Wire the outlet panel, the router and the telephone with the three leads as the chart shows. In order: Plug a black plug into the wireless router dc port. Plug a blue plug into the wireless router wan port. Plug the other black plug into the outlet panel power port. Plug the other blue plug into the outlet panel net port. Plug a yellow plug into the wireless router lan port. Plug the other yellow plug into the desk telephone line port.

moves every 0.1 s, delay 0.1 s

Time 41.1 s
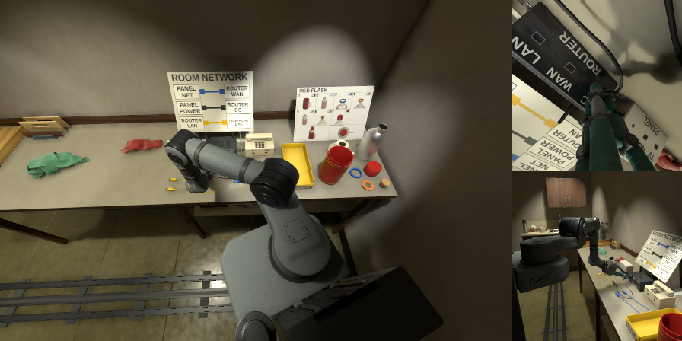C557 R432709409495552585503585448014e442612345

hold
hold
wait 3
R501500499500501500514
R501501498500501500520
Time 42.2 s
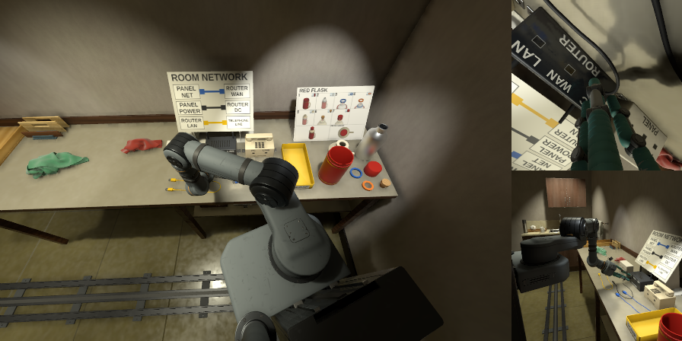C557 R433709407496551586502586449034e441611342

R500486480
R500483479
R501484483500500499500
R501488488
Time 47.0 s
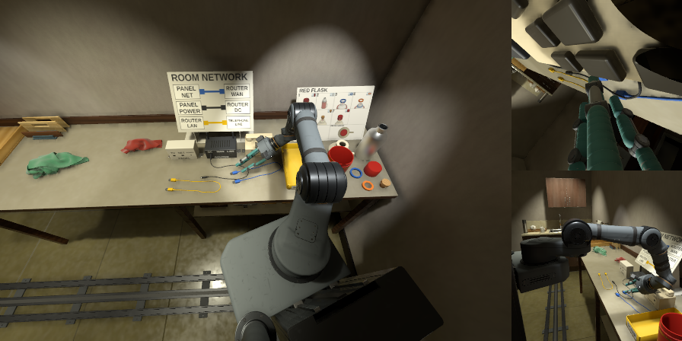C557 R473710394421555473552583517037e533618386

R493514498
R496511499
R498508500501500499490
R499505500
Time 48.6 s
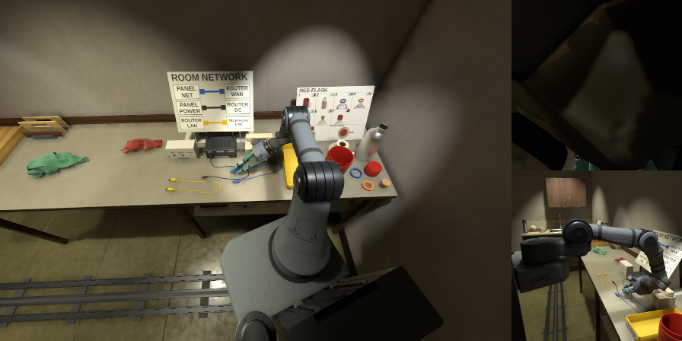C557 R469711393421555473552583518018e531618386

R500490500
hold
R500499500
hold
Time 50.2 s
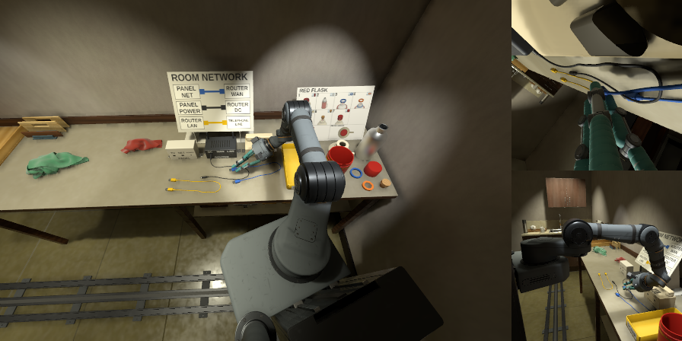C557 R468708393420555477553584515018e531613386

R493492500500513500500e501485494
R492490501500516501500
R492489501500517501500
R492491502500518500500
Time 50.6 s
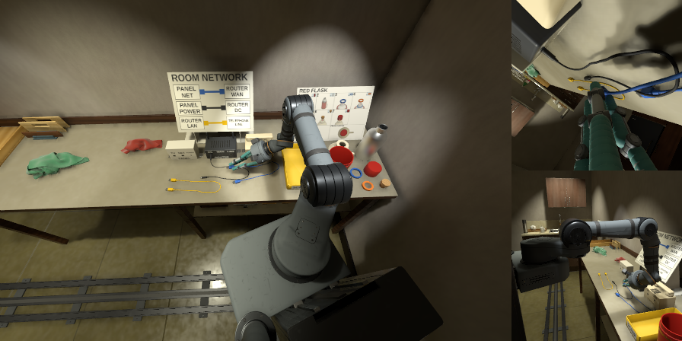C557 R464704394416555496555584502018e530606384

R491493502500518500500
R491496501500518501500
R492498502500518501500
R493500502500518500500
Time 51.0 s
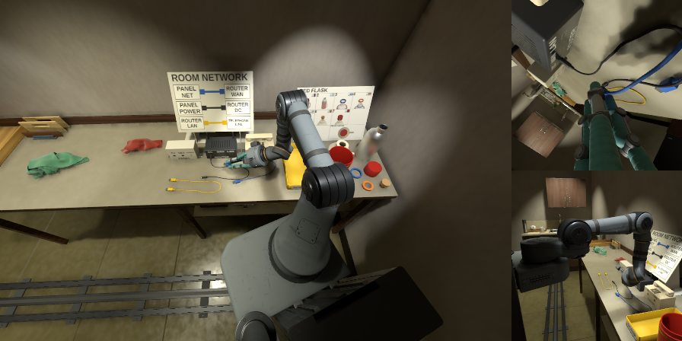C557 R461702394419555519553584487018e522602382

R492500502500518500500
R492501502500518500500
R492501502500518500500
R492500501500519501500
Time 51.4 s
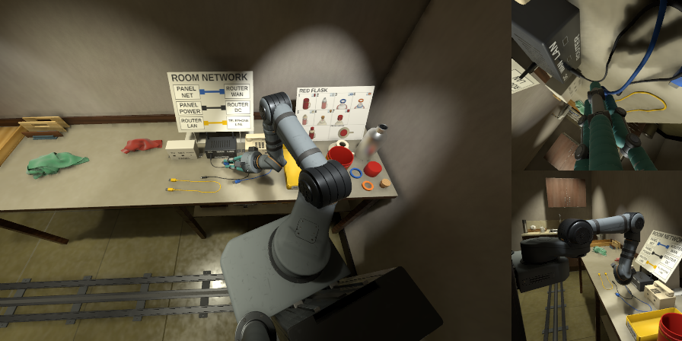C557 R458702394427556539549583473018e507604379

R492500501500519501500
R492501502501519500500
R491501502501519500500
R491500501501519500500
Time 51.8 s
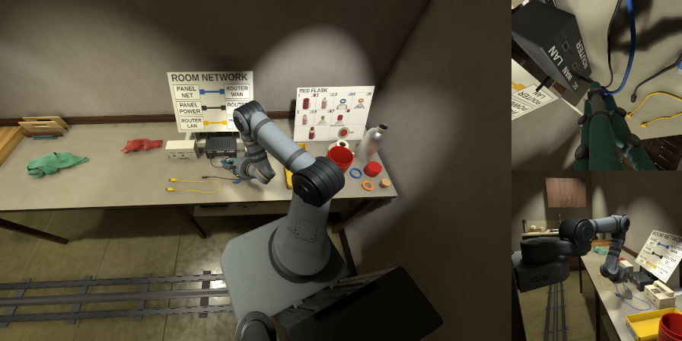C557 R455702395440556558540583461018e485606368

R492500501501519500500
R492500501500519501500
R492500501500519501500
R492502500500519500500
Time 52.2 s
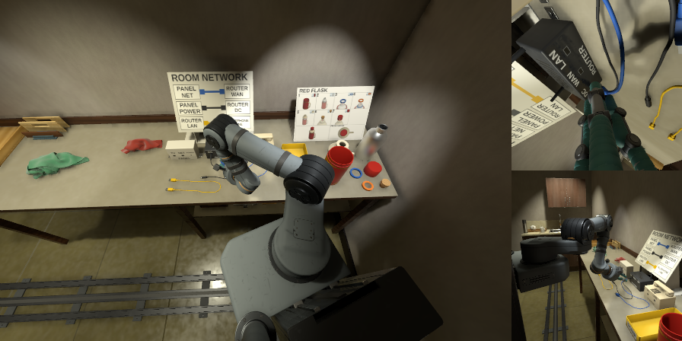C557 R452702395458555572528583452018e466606353

R491505500500519500500
R491508500500519501500
R493509499500519501500
R493509499500518501500
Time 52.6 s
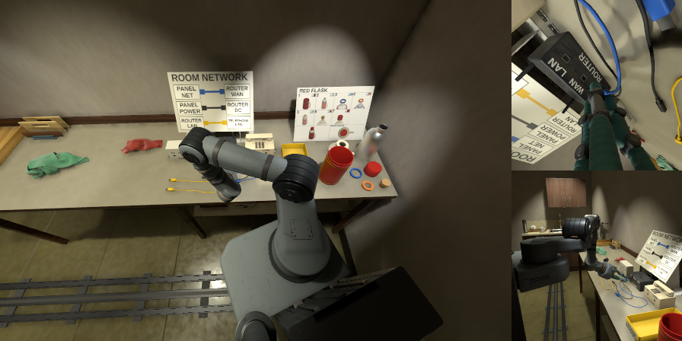C557 R450705395480555581514584447018e451607340

R493509501500516501500
R494508507499512500500
R495507513499508500500
R498505514499504501500
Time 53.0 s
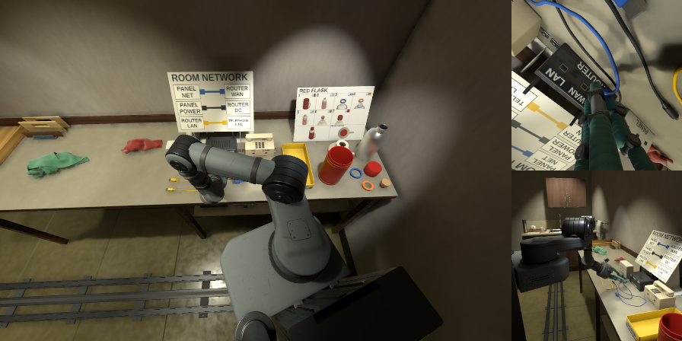C557 R447708398495555583504584445018e446609339

R499503510500502501500
R500501505
hold
hold
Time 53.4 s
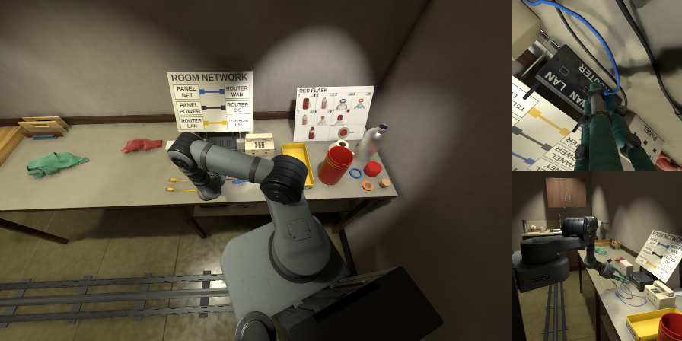C557 R447709401497555584502584445018e446610341

hold
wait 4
R499499503
R499498506
R499498509
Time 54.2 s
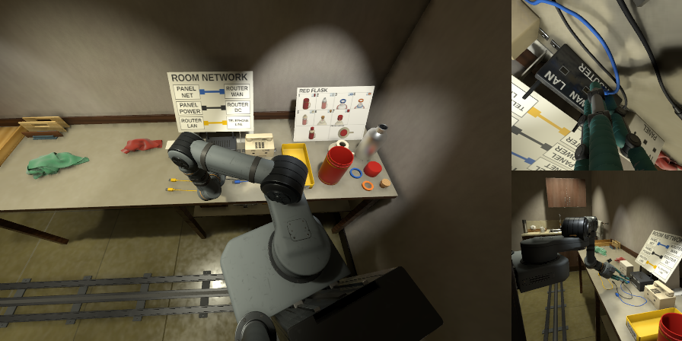C557 R446709401496555584502584445018e447609342

R500499511
R500500510
R500500508
R500500506
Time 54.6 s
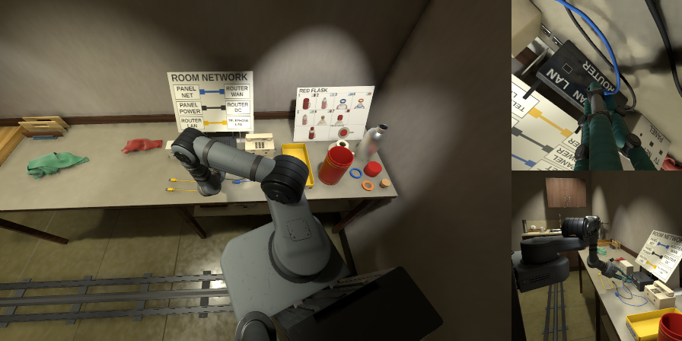C557 R446709406496555584502584445018e449609346

R500500505
R500500506
R500500506
R500500507
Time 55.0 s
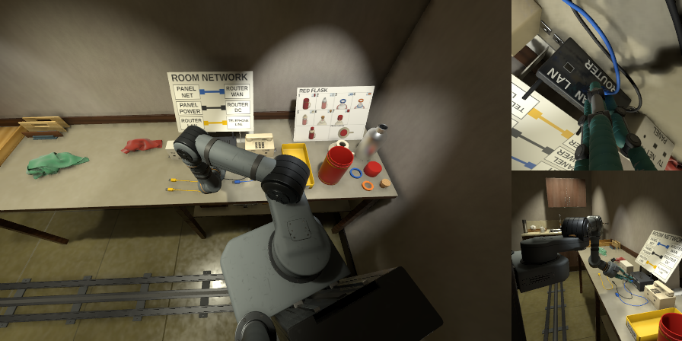C557 R446709408496555583502584445018e450609348

R500500510
R500500511
R500500512501500500500
R499500512
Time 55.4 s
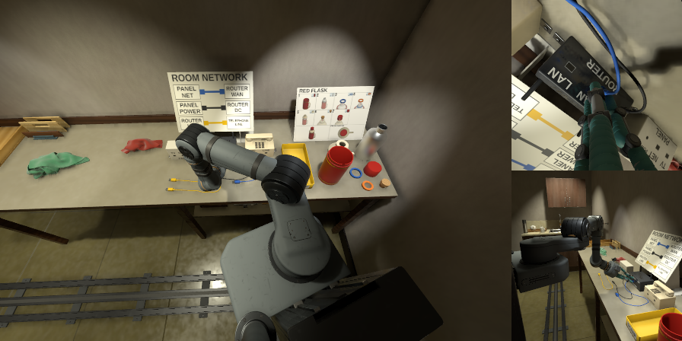C557 R446709411496556583502583444018e451608350

R500500510
hold
R500500508
R500500503
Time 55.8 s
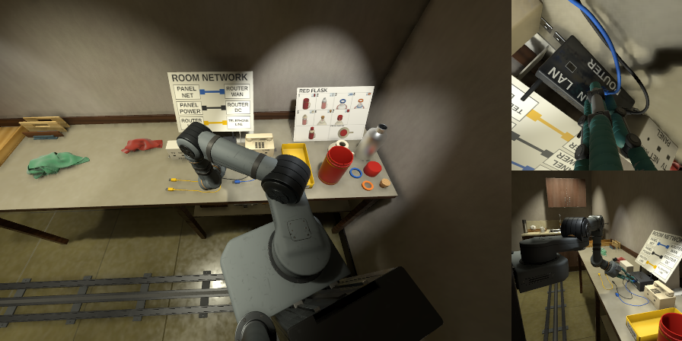C557 R446709411496556583503583444018e451608351

R500500499
R500500498
hold
hold
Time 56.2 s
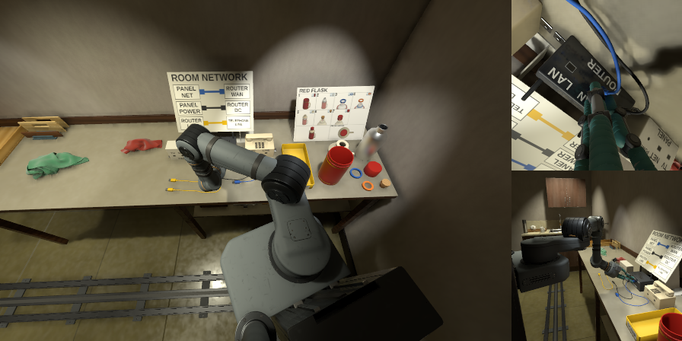C557 R446709410496555584502584446018e451609349

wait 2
R500499498
R500499498500500500515
R500499497500500500507
R500500497500500500515
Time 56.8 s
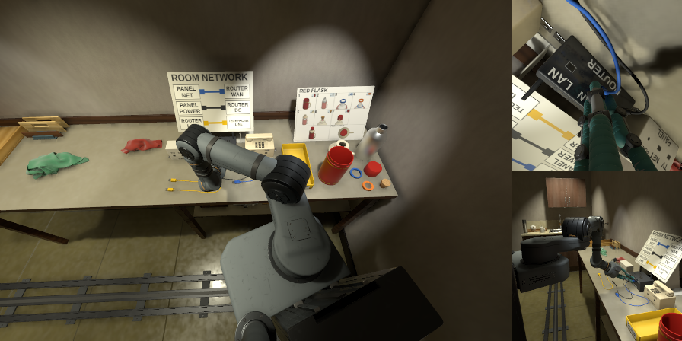C557 R446709410496554584502584446024e450609348

R500500497
R500500495
R500497491
R500493486
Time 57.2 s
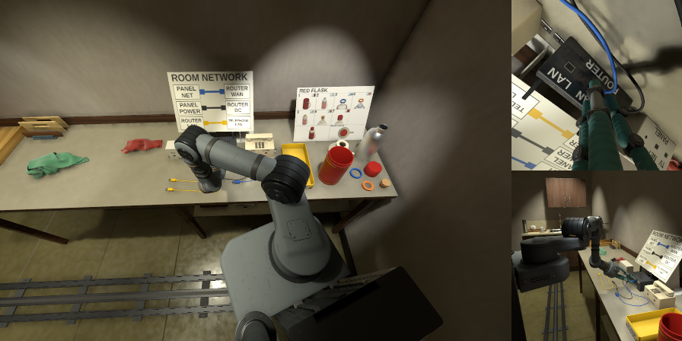C557 R446708407496555584502584445025e449609346

R500488482
R501484480
R501484481
R500486485
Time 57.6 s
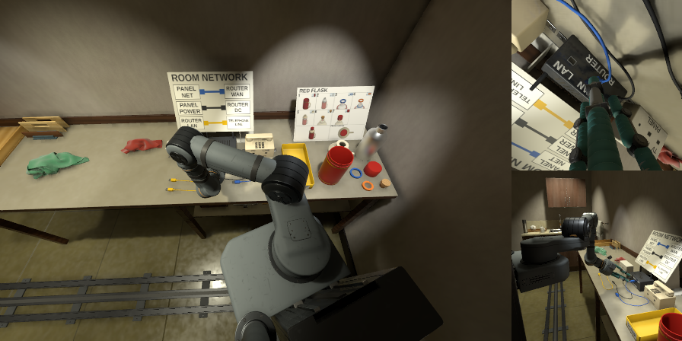C557 R447702399496555584502584445034e446602339

R500491492
R500497497
hold
hold
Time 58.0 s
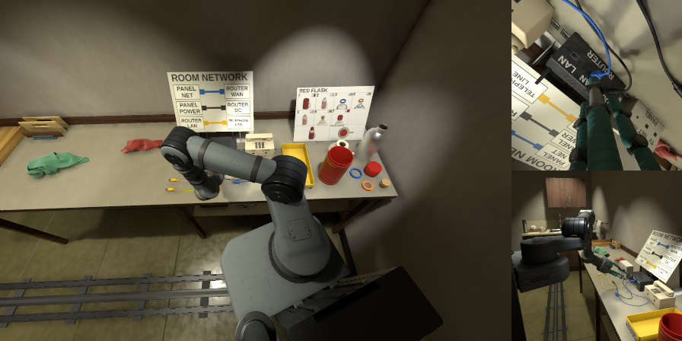C557 R447700397496555584502584445034e445600337

R500500500500499500500
R500500500500497500500
R500501500500493500500
R500502499500489500500
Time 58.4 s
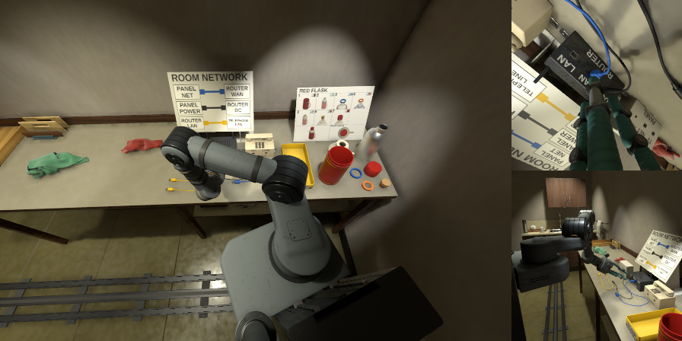C557 R447700397492554583505584446034e447601338

R499503498500486500500
R499503498500483500500
R498503497500482500500e518507517
R499503497500482500500
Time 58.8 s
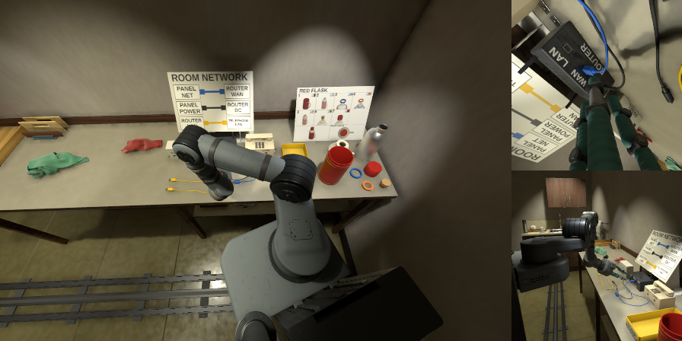C557 R446701395472554579518584449034e454603343

R499502498500482501500
R499501497500482501500
R499501497500482500500
R499501497501482500500
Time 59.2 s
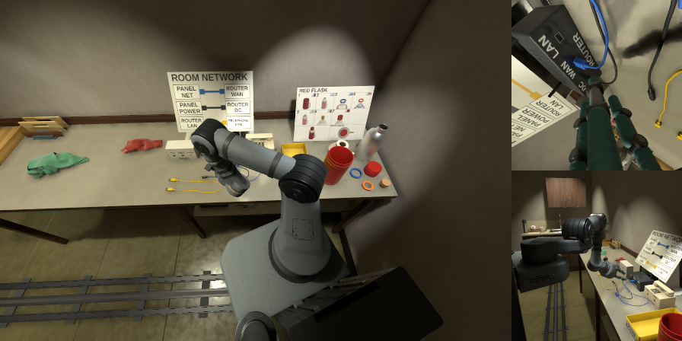C557 R445702394452554569531584455034e465605353

R499500497500482501500
R500500497500482501500
R500500498500482500500
R500500498500482500500
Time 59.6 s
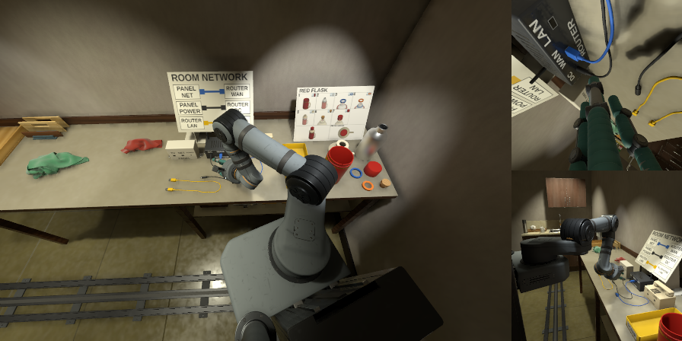C557 R445702392435553554541585465034e480606366

R500500497500482500500
R500499497500482501500
R501499497500482501500
R501500497500482500500
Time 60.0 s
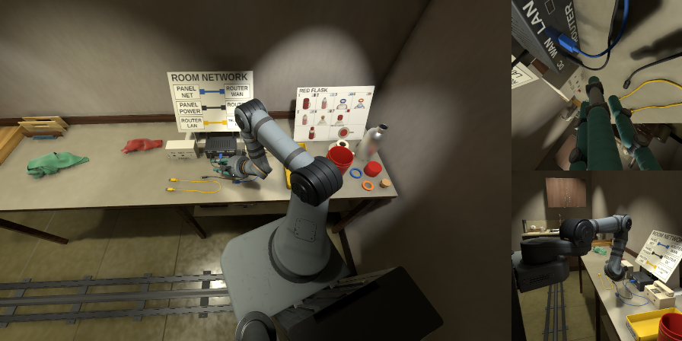C557 R445702390423552536547585477034e496605376

R501501497500482500500
R500503497500481500500
R501505497500481500500
R502507497500482500500
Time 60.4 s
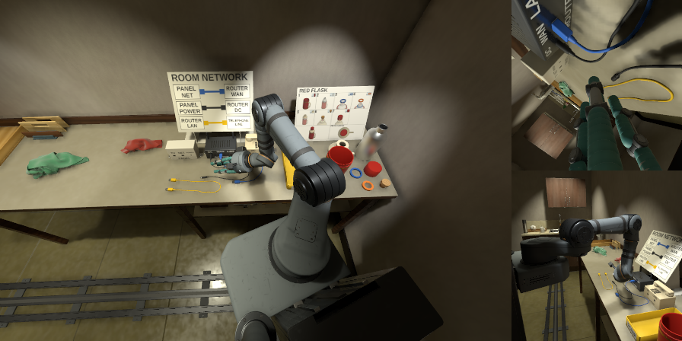C557 R445703389415552513551586491034e508605381

R502509497500483499500
R501509497500484499500
R500508497500486500500
R501506498500490500500
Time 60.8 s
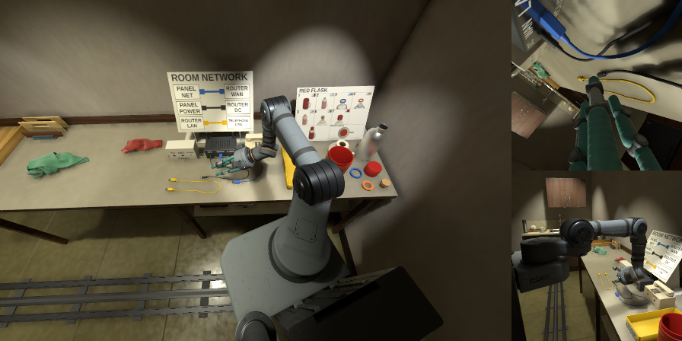C557 R445707387415551493551586504034e513610384

R501503498500494499500
R500501499501497499500
hold
R500500500500500500500
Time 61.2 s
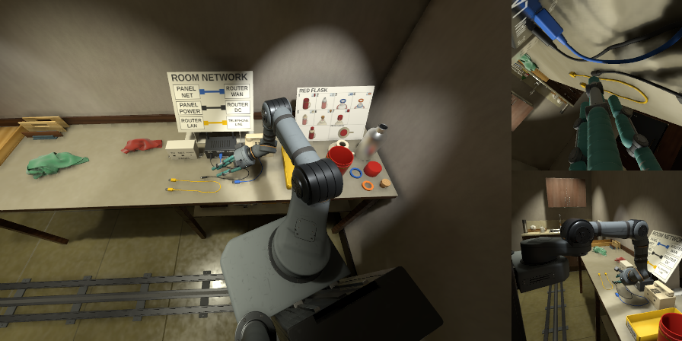C557 R445707387416552488552585507034e513611384

hold
R497501500500500500489
R481503498
R464505496
R464510495500499500500
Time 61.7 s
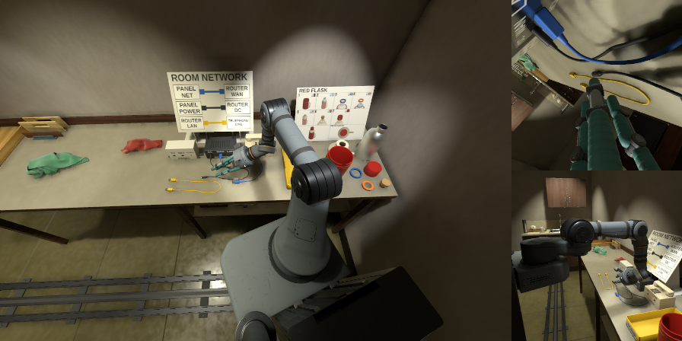C557 R440708386415552488551585507023e506612383

R474514497
R486515499
R493514500
R496511500
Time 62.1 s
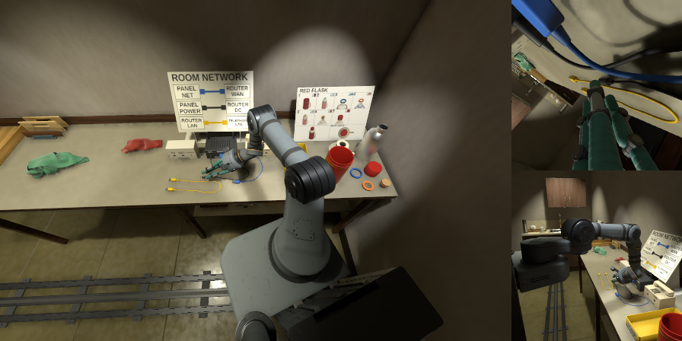C557 R430714385415552487551586508023e500619381

R498508499
R499505499
R500504500
hold
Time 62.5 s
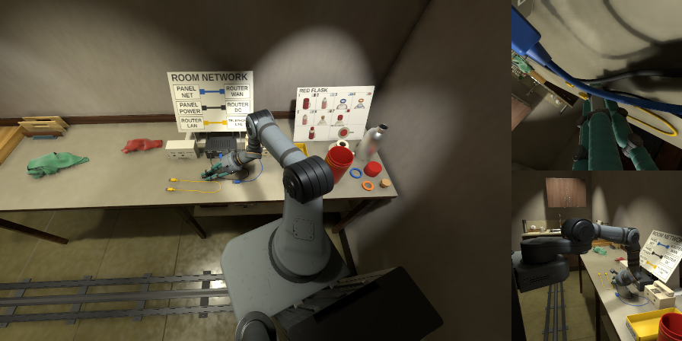C557 R429717385415552487551586508023e499622381

hold
R500503501500500499477
hold
hold
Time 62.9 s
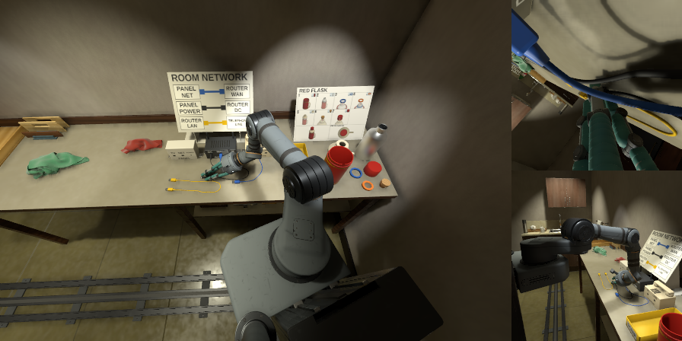C557 R429717385415552487551586508020e499622381

hold
hold
hold
hold
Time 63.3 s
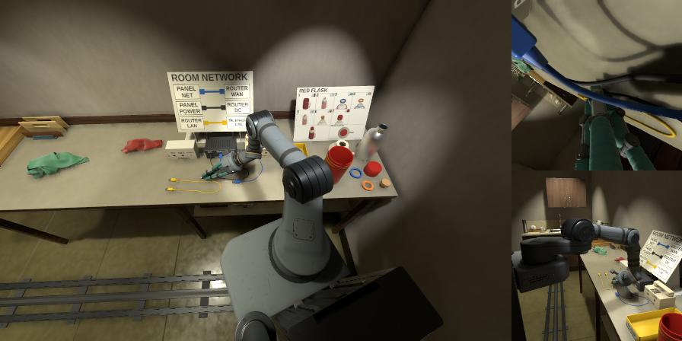C557 R429718385416552487551586508014e499622381

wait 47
R499500501
R499496501
R500491500
R501485499
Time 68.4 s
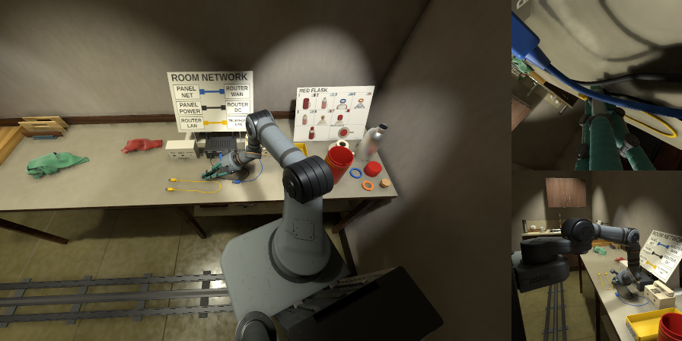C557 R429716385416552487552585508014e499620381

R500483499
R500486500
R500491500
R500495500
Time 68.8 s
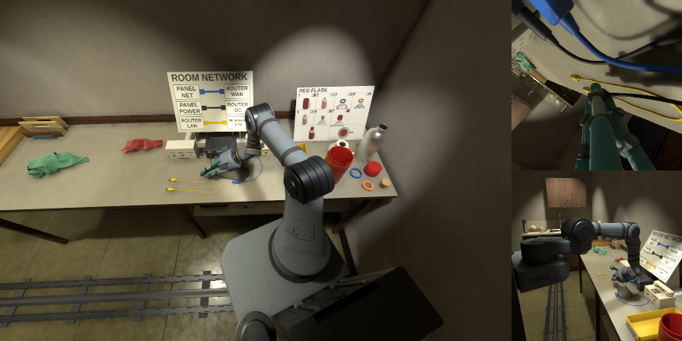C557 R429710385416552487552585508014e499614382

hold
hold
hold
hold
hold
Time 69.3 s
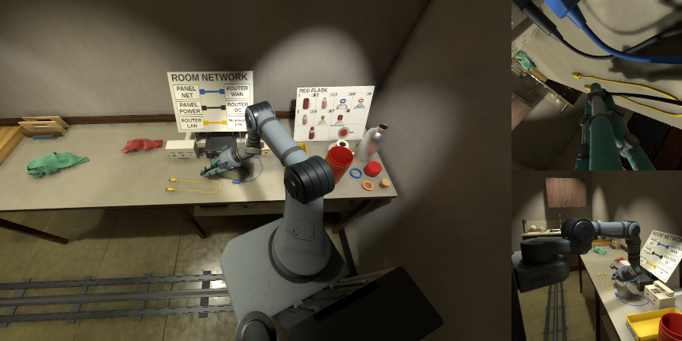C557 R429709384416552487552585508014e499613382

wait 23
R498497501500503500500
R496495502500507500500
R494492502500510500500
R492490503500513501500
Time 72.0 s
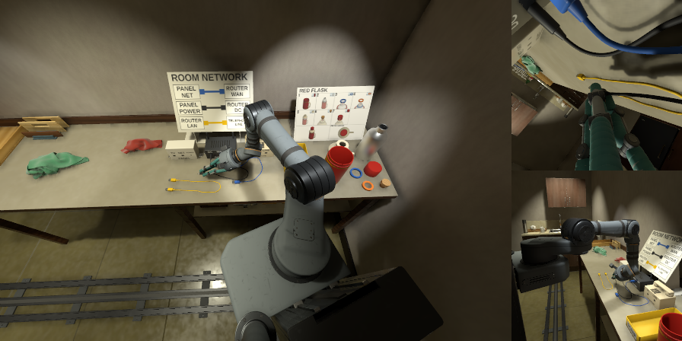C557 R428707385415552495552585503014e497610380

R491489503500515500500
R490489503500517500500
R490490504500518500500e476491480
R491493504500517500500
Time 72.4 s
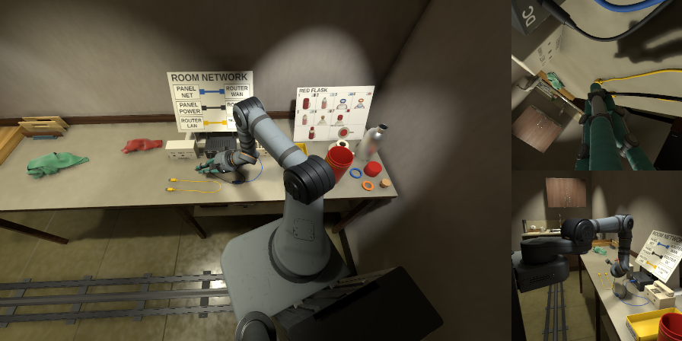C557 R424703387416552516551585490014e488605374

R492496504500517500500
R491499504500518500500
R490501504501518500500
R490501504501518500500
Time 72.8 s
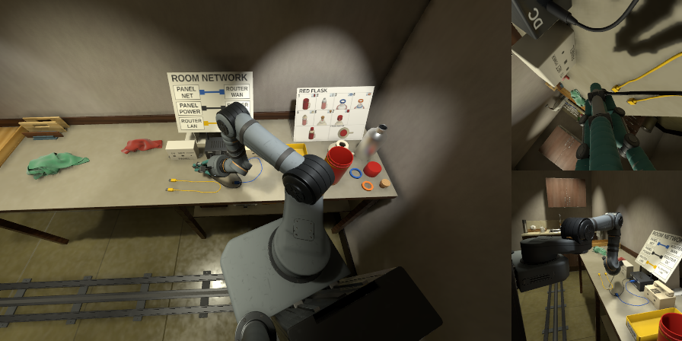C557 R420702388423553537547585477014e475604364

R491500504500518501500
R492500503500518500500
R491501503500519500500
R491501503500519500500
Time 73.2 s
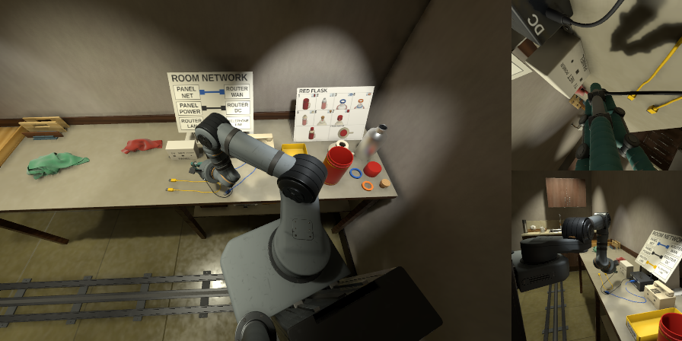C557 R416702390436553556539585465014e461604352

R491500503501518500500
R491500503501518500500
R491500503500519500500
R492501503500519500500
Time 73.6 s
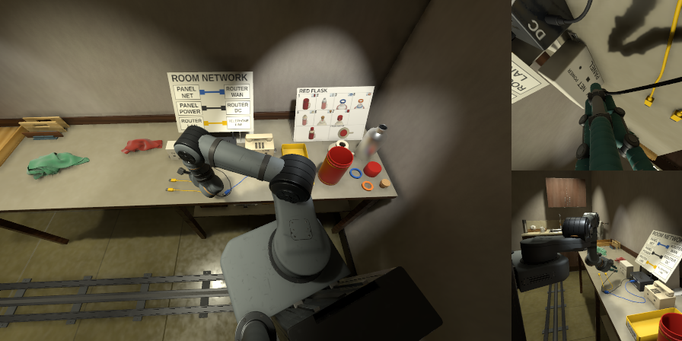C557 R413702391453552571529585457014e449604339

R492503502500518500500
R492506502500518500500
R491508502500518500500
R491510502500518500500
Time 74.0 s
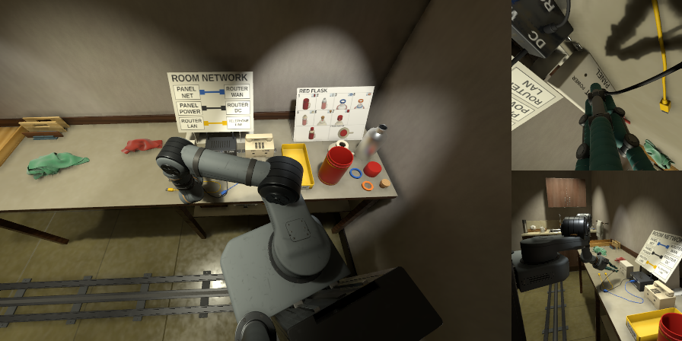C557 R410704393474552581516585451014e439607331

R492511502500516500500
R493510503500514501500
R494509509499511501500
R496508514499508500500
